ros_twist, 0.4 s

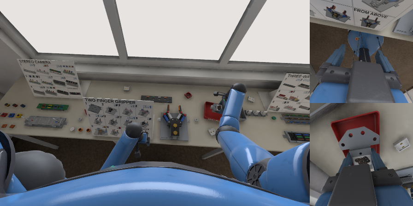R 544 -460 85, 0 0 -100, -97 23 0, 56. L 283 97 111, 0 0 -100, -4 -100 0, 94. Base. Camera 99 1 886, 51 1 -86, 2 -100 0

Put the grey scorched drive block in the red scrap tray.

right_twist: {linear: {x: 0.002, y: -0.008, z: -0.078}, angular: {x: 0.00, y: 0.00, z: 0.02}}
right_gripper: {position: 0.046}
left_twist: {linear: {x: 0.000, y: 0.000, z: 0.000}, angular: {x: 0.00, y: 0.00, z: 0.00}}
left_gripper: {position: 0.094}
cmd_vel: {linear: {x: 0.000, y: 0.000}, angular: {z: 0.000}}
